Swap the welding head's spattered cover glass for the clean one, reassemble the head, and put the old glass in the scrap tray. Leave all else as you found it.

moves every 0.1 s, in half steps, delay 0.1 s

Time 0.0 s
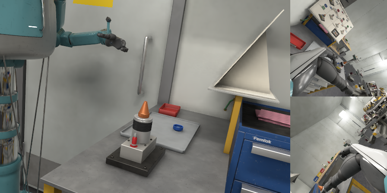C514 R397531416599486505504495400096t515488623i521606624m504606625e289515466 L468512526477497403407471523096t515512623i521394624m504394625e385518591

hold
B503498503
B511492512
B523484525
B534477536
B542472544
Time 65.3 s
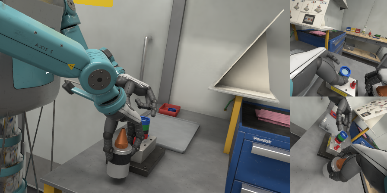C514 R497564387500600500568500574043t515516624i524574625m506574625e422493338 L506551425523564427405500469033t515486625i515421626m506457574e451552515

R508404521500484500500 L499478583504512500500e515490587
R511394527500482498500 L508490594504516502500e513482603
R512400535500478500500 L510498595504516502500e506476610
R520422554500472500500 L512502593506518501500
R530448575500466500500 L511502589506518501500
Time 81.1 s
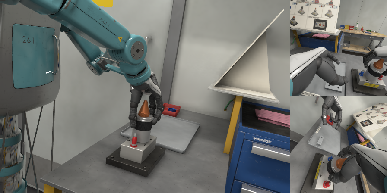C514 R509558416500600499563501578056t515511624i524582625m506582626e442489355 L508550459507569428401500489033t515486625i515421626m506457574e452541555

R500502498500414500500
R500502500500404500500
R500500502500396500500
R498500502500404500500
R498500502498420500500
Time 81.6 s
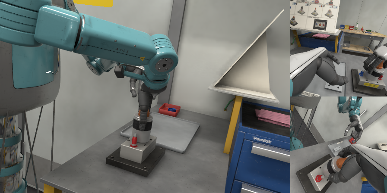C514 R508558416500600501478499598056t515511624i524582625m506582626e451501372 L508550459507569428401500489033t515486625i515421626m506457574e452541555

R500500500498448500500
hold
R502500498496496498500
hold
hold
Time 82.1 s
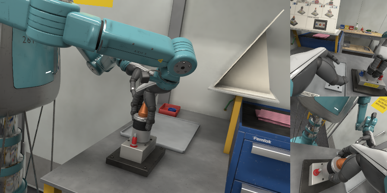C514 R508558416500600500456500590056t515511624i524582625m506582626e455500382 L508550459507569428401500489033t515486625i515421626m506457574e452541555

R500500500500502500500t500504500i500496500m500496500
R500500498500504500500t500505500i500495500m500495500
R500500498500506500500t500505500i500495500m500495500
R500500500500506500500t500504500i500495500m500495500
R500500500500506500500t500499500i499498500m500499500
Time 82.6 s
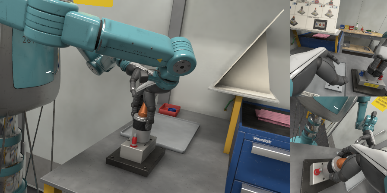C514 R508558416500600500459500591048t515514624i524577625m506578626e454500380 L508550459507569428401500489033t515486625i515421626m506457574e452541555

R500500500500506500500t501511498i499495499m500495498
R502500500500512500500t502524495i499490498m500490496
R502500500500520500500t503532492i498485497m499485495
R502498500500538500500
R502498500500558500500t503531492i498484497m499483496e464498425
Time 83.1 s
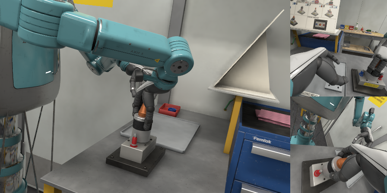C514 R508559416500600499476501597044t515517624i524576625m506577625e451501373 L508550459507569428401500489033t515486625i515421626m506457574e452541555

R502500500500582498500t502531492
R502500500500596498500
R502498500502594498500e459468432
R502500498502584500500
R502500498502578500500
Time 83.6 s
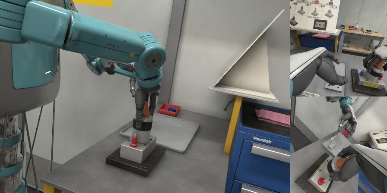C514 R508559416500600499544501590044t516517624i524575625m506576625e441495355 L508550459507569428401500489033t515486625i515421626m506457574e452541555

R502500498500572500500e495450486
R502500498500566500500
R502500498500566500500
R500500498500574500500
R502500498500584500500e514508517
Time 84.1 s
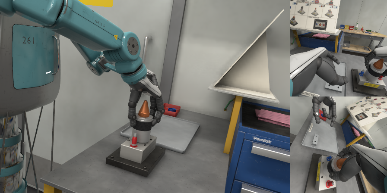C514 R508559416499600499592501539044t516517624i524575625m506576625e441488354 L508550459507569428401500489033t515486625i515421626m506457574e452541555

R502500498500594498500
R502500498500602498500
R502500496500606498500e541518562
R502500496500608500500
R502500496500608500500e541518582
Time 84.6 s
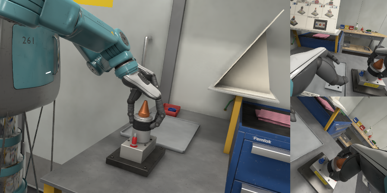C514 R508559416500600500587500451044t515516624i524575625m506575625e450493367 L508550459508569428401500489033t515486625i515421626m506457574e452541555

R500500496500606500500
R500500496498606500500
R500500498498608500500e524522590
R498500498498608500500t501533491m500486495e522504592
R498500498498606500500
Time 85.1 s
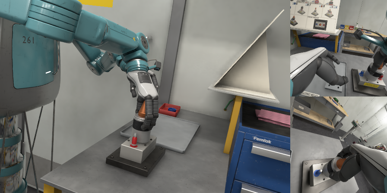C514 R508559416500600500508500400044t515516624i524574625m506575625e457498390 L508550459507569428401500489033t515486625i515421626m506457574e452541555

R498500498498598498500
R498500498500582498500
R498500498500556500500e500496558
R498500498500526500500
hold
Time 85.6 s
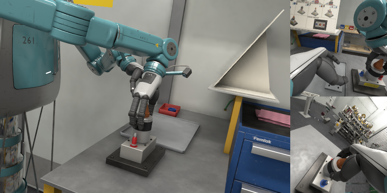C514 R508559416500600500449500414044t514516624i524574625m506576625e458499407 L508550459507569428401500489033t515486625i515421626m506457574e452541555

hold
R498500498500496500500t502525495i499489498m500488497
R498500498500492500500t500509499i499496499m500496499
R500500498500488500500t500499500i500501500m500501500
R500500498500482500500m500502500
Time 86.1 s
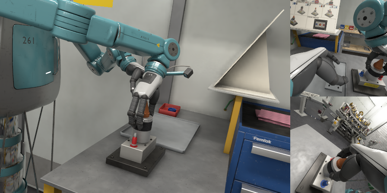C514 R508559416500600500451500413046t515514625i524575625m506576625e458499405 L508550459507569428401500489033t515486625i515421626m506457574e452541555

R500500500500464500500t499499500i500502500m500502500
R502500500500442500500t499499500i500503500m500503500
R502500498500416500500t499496499i500506500m500505500
R502500500500400500500e491476414
R500500500500394502500t500498500
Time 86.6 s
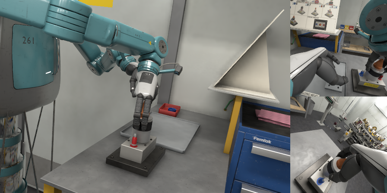C514 R508559416501600500509500400056t514510624i524581625m506581625e457497390 L508550459507569428401500489033t515486625i515421626m506457574e452541555

R500500500500392502500t500501500
R500500502500392500500i499500500e475468414
R500500502500392500500
R500500502500392502500
R500500500502392502500t501501500e457478418
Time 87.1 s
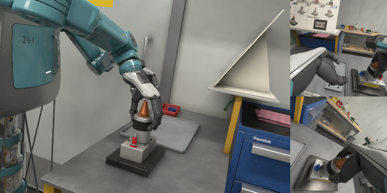C514 R508559416500600499583499444056t515511624i524582625m506582625e450490367 L508550459507569428401500489033t515486625i515421626m506457574e452541555

R500500500502392502500
R500498500502396500500e460480442
R500498502502408500500
R502498500502422502500e486470483
R502500500502430502500
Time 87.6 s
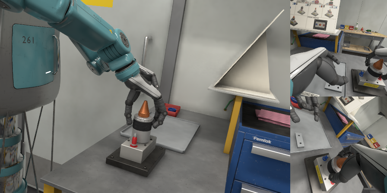C514 R508559416500600499595501532056t515511624i523582625m506582625e442484355 L508550459507569428401500489033t515486625i515421626m506457574e452541555

R504498500502436500500
R504498500500440500500
R504500500500442500500e498544496
R502500502500438500500e496574498
R500500500500424500500e503590514
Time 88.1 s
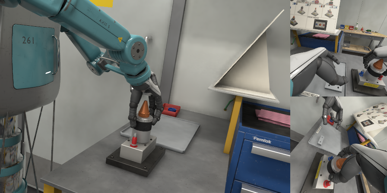C514 R508559416500600499557501582056t515511624i523582625m506582625e442490355 L508550459507569428401500489033t515486625i515421626m506457574e452541555

R500500498500412500500
R498504500500404500500
R500500502500398500500
R498500502500404500500
R500500502500422500500
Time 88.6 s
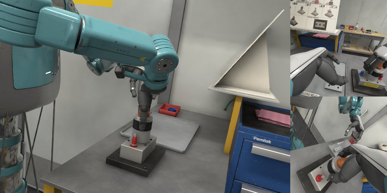C514 R508559416500600501477499597056t515511624i523582625m506582625e451501372 L508550459508569428401500489033t515486625i515421626m506457574e452541555

R500500500498452500500
R500498498496480498500
hold
R502500498
hold
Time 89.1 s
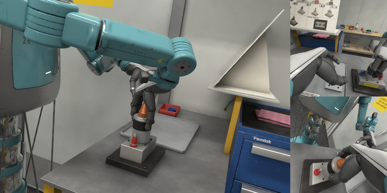C514 R508559416500600500456500590056t515511624i523582625m506582625e455500381 L508550459507569428401500489033t515486625i515421626m506457574e452541555

hold
R500500500500502500500t500505500i500496500m500495500
R500500500500504500500i500495500
R500500500500506500500t500505500i500495500m500495500
R500500502500506500500t500499500i500495500m500495500
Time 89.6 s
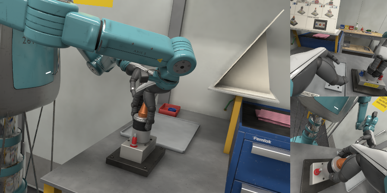C514 R508559416500600500458500591048t515515624i523578625m506578625e454500380 L508550459507569428401500489033t515486625i515421626m506457574e452541555

R500500500500506500500t500501500i501500500m500499500
R502500500500506500500t501513499i500496500m500495499
R502500498500512500500t502526496i499490499m500490497
R500500500500520500500t503532492i498485497m499485495
R500500500500538500500
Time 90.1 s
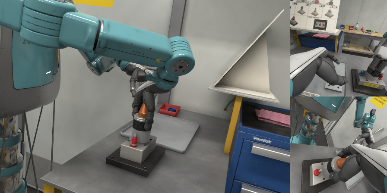C514 R508559416500600499466501594045t515517624i524577626m507577625e453501376 L508550459507569428401500489033t515486625i515421626m506457574e452541555

R500502502500558500500t503532491i498482496m499483495e466498429
R500502500500582500500
R500500500502596500500
R502500500502592500500e459470434
R502500500502584500500
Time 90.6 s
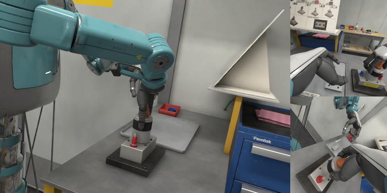C514 R508559416500600499530501595044t515517624i524576625m506576625e442498357 L508550459507569428401500489033t515486625i515421626m506457574e452541555

R502502500502578498500
R502500500502572498500e492454485
R500500500502566500500
R500502500502566502500e504476504
R500502500500574502500
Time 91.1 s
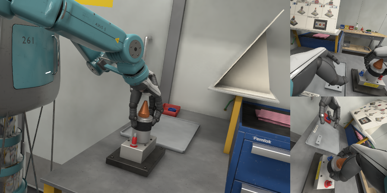C514 R508559416500600499586501552044t515517624i524576625m506576625e441488353 L508550459507569428401500489033t515486625i515421626m506457574e452541555

R502502500500584500500
R502502500500594498500
R502500498500602498500e533522547
R502502498500606498500
R502502498500608498500e544518576
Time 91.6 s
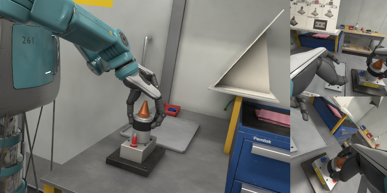C514 R508559416500600500598500479044t515517624i524576625m506576625e447492362 L508550459507569428401500489033t515486625i515421626m506457574e452541555

R502500498500608500500
R502500498498608500500
R502500498498608500500e530528589
R500502498498608500500
R500502498498610500500e520506594
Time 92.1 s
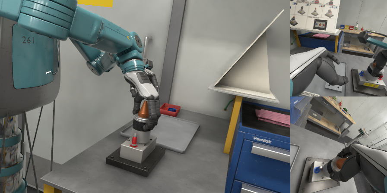C514 R508559416500600500529500404044t514516624i524575625m506575625e456499385 L508550459508569428401500489033t515486625i515421626m506457574e452541555

R500500498500610500500
R500500498500600500500t506533491i498485497m500485496
R498500498500582500500
R498500500498556500500
R498500498498528500500
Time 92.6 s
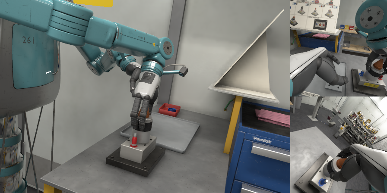C514 R508559416500600500455500411044t515516624i523575625m506575625e458500406 L508550459507569428401500489033t515486625i515421626m506457574e452541555

R500500498500508500500
hold
hold
R500502498500498500500t502517497i499492499m500492498
R500502498500494502500t499500500i500499500m500499500
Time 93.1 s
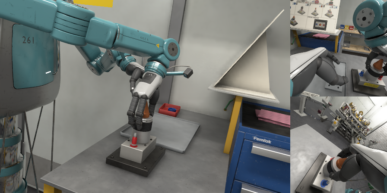C514 R508559416501600500449500414044t516516624i523576626m506575626e457500407 L508550459507569428401500489033t515486625i515421626m506457574e452541555

R500502498500490502500t500499500i500501500m500501500e501492492
R500502498500484500500t500499500i500502500m500502500
R502500500500464500500t500499500i500503500m500503500
R500500500500442502500t500499500i500503500m500503500
R500500500500418500500t500495500i500505500m500505500
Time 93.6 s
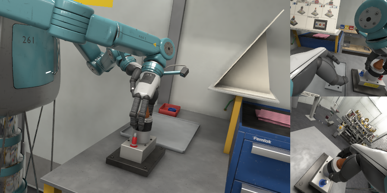C514 R508559416500600499481499402052t516512624i523579626m506579626e458499399 L508550459507569428401500489033t515486625i515421626m506457574e452541555

R500500500500402500500t500497500i500503500
R500500500500394502500t500499500m501503500e487472411
R500500502500392502500
R500500502502392502500t500501500e475468412
R500500502502392502500
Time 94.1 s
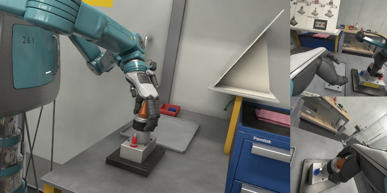C514 R509559416500600499571500429057t516510624i523582626m507583626e454492376 L508550459507569428401500489033t515486625i515421626m506457574e452541555

R500500500502392502500e463474417
R500500500500392500500
R500500502502392500500
R500500502502396502500e462480444
R500500500502408502500
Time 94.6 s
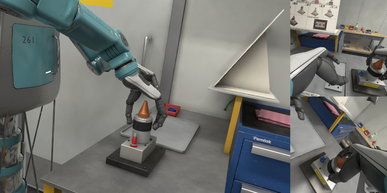C514 R508559416499600499600501510057t516511624i523582626m507583626e444487357 L508550459507569428401500489033t515486625i515421626m506457574e452541555

R502498500502422500500e486466483
R502498500502430500500
R504498500502436500500
R504500500502440500500
R502500500500442500500e497548494
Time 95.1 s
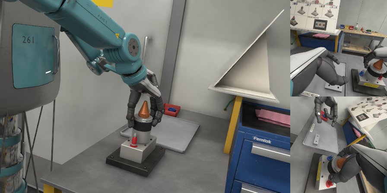C514 R508559416500600499570500571057t516511624i523582626m507583626e442483355 L508550459507569428401500489033t515486625i515421626m506457574e452541555

R500500502500438500500e498578498
R500500500500424500500e506590515
R500500498500412500500e518576538
R498502500500404500500
R498500502500398500500
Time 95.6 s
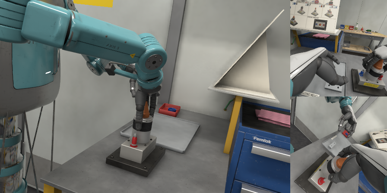C514 R508559416500600500512500599057t516511624i523582626m507583626e445501362 L508550459507569428401500489033t515486625i515421626m506457574e452541555

R500500502500404500500
R500500502498420500500
R500500500496452498500
R500500500496480498500
hold
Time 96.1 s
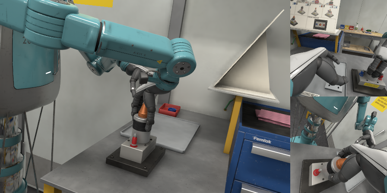C514 R508559416500600500456500590057t516511624i523582626m507583626e455501382 L508550459507569428401500489033t515486625i515421626m506457574e452541555

R502500498498500500500
hold
hold
R500498500500502500500t500505500i500496500m500495500
R500498500500506500500i500495500m500494500
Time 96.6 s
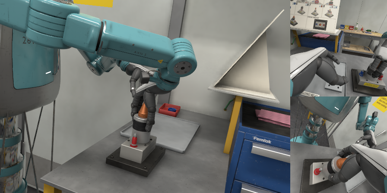C514 R508559416500600500457500590052t516513624i523580626m507580626e455501382 L508550459507569428401500489033t515486625i515421626m506457574e452541555

R500500500500506500500t499505500i500495500m500494500
R500500500500506500500t499504500i500495500m500494500
R500500500500506500500t500499500i500499500m500499500
R500500500500506500500t501517497i500492498m499492497
R500502498500512500500t503535491i499484496m499484494
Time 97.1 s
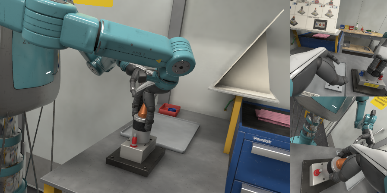C514 R508559416500600500462500592046t515515624i524576625m506576626e454501379 L508550459507569428401500489033t515486625i515421626m506457574e452541555

R500500500500520500500t505546483i498478494m499478491e489496471
R500500500500538500500
R502500500500558500500t506545483i497476494m500476492
R502500500500582498500
R502500500500596498500e448486411
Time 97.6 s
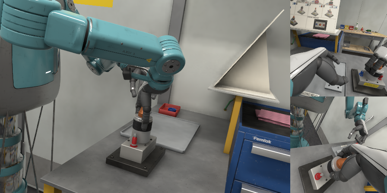C514 R508559416500600499504501600043t515517624i525575625m507575625e447501364 L508550459507569428401500489033t515486625i515421626m506457574e452541555

R500500498502594500500
R500500498502584500500
R500500498500578500500
R500502500500574500500
R500502500500574500500
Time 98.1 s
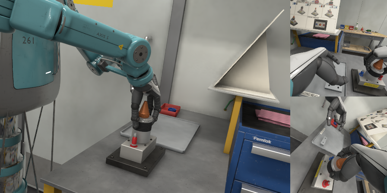C514 R508559416500600499577501564043t515517624i525575625m507575625e440494353 L508550459507569428401500489033t515486625i515421626m506457574e452541555

R500502500500578500500
R500502500500586500500
R502500498500592500500t507546482
R502500498500600500500
R502500498498606498500
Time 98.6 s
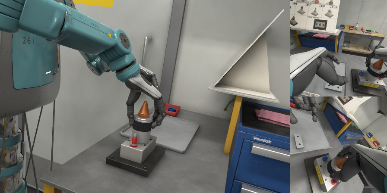C514 R508559416500600501599501488043t515517624i525575625m507575625e443496357 L508550459507569428401500489033t515486625i515421626m506457574e452541555

R502500498498608498500e546520574
R502500498498610500500
R502500498498610500500
R502500498498608500500e534522593
R500500498498594500500e529504583
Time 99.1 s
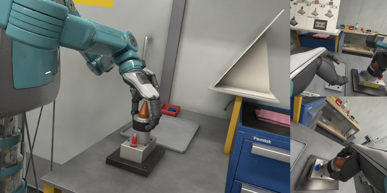C514 R508559416501600501547500412043t514517624i525574625m507575625e453502377 L508550459508569428401500489033t515486625i515421626m506457574e452541555

R500502498498580502500e524486572
R500500498498568502500t509546482e521476562
R498500498498558500500e516478553
R498500498498548500500
R498500498498542500500t513546482i495477493
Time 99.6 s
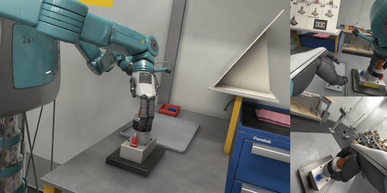C514 R508559416500600500496500400042t510517624i526574625m508576626e457498392 L508550459507569428401500489033t515486625i515421626m506457574e452541555

R498500498500538500500
R496500498500532500500t516546481m497475490e503496524
R494500499500520502500t520546481
hold
Rt522547481
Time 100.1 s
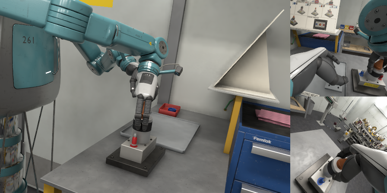C514 R508559416500600500480500402042t506517623i525573625m508575625e458498397 L508550459507569428401500489033t515486625i515421626m506457574e452541555

hold
R498500498500506500500t523547480
hold
Rt524548480i496477493
Rt514526495i497488498m498487497
Rt499500500i500499500m500499500
R500500500500504500500t500499500i500501500m500501500
R500500500t500499500i500502500m500502500
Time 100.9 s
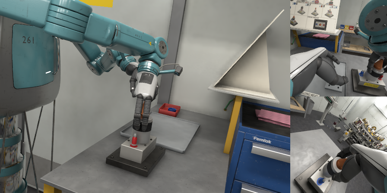C514 R508559416500600499479500402046t505514624i525574625m508576626e458498397 L508550459507569428401500489033t515486625i515421626m506457574e452541555

Rt501499500i500502500m500502500
R500500500500500500500t501499500i500503500m500503500
Rt505493500i499508500m500507500
Rt507490500i499513500m499512499
R500488500t507488500i499515500m499514499
R500466502500502500500t504493501i499509500m499509500
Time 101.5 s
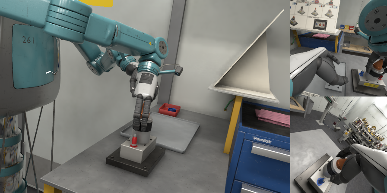C514 R508559416500600499479500402065t511506624i525586626m507587625e458498397 L508550459507569428401500489033t515486625i515421626m506457574e452541555

R500438500t502497500i499503500m500503500e505460493
R498416500t501500500m500499500e505432489
R491414495502494496500e501422470
R481434488501482488500t501500500e490428441
R472458481502474482500e482436425
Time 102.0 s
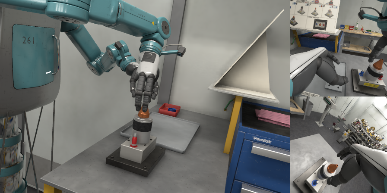C514 R507540415505600500484501401075t515502624i524592626m507592625e458482390 L508550459507569428401500489033t515486625i515421626m506457574e452541555

R467472477502472480500e476446424
R465478477502470480500e472456429
R466480479502470480500e469462433
R466480479502470480500
R467480477502470480500
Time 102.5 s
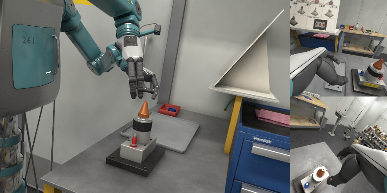C514 R499533409524597506512503401075t515501624i524592626m507592625e450471371 L508550459507569428401500489033t515486625i515421626m506457574e452541555

R467482477502472480500
R470480479502472480500
R474482483500474482500
R478486486501480488500
R487492491501488492500
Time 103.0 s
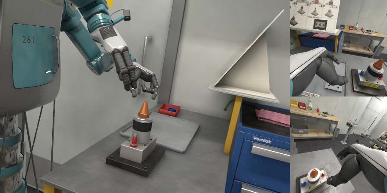C514 R492528404538591514535500406075t515501624i523592626m507592625e440468356 L508550459507569428401500489033t515486625i515421626m506457574e452541555

hold
hold
R500500500
hold
hold
